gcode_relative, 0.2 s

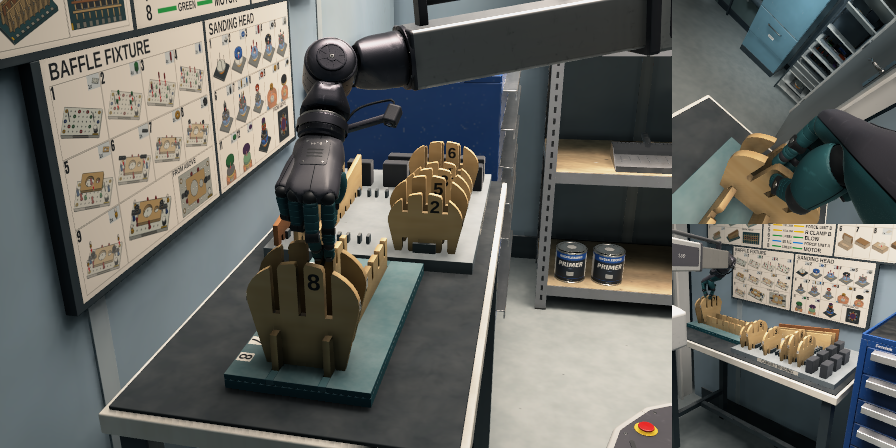R 776 398 170, 2 1 -100, 5 100 1, 4, tips 15 39 121, 22 59 122, 7 57 122, -8 29 64, -17 31 57. Base. Camera 625 1204 518, 16 -92 -36, -99 -15 -4

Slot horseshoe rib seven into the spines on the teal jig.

G91 G1 X0.6 Y0.2 Z-3.3 A0.0 B0.0 C0.0 S0.0
